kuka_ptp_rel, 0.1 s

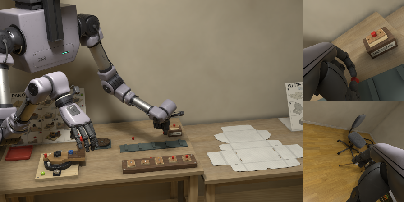R joints 19 17 123 -164 104 -171, 488 -203 1243, 0 0 -100, 100 0 0, 96, tips 15 -12 123, 26 105 124, 5 106 125, -16 106 122, -40 102 103. L joints -1 20 72 -1 -102 143, 269 511 908, 0 0 -100, 85 -52 0, 1, tips 15 -34 108, 22 -56 110, 5 -44 64, -12 -41 57, -27 -39 52. Torso joints 783. Base. Camera 1451 -933 1879, -61 69 -38, 76 65 -2

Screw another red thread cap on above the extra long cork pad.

R: PTP_REL {A1 -0.05, A2 -0.07, A3 0.04, A4 -0.05, A5 0.01, A6 -0.01}
L: PTP_REL {A1 1.57, A2 -2.32, A3 -0.81, A4 -2.27, A5 -0.75, A6 0.33}
L: GRIP(0.0)
L: SET_thumb({thumb_x -0.2, thumb_y 2.4, thumb_z 1.1})
L: SET_index({index_x 0.0, index_y -1.8, index_z 0.8})
L: SET_ring({ring_x -0.1, ring_y -1.1, ring_z -0.4})
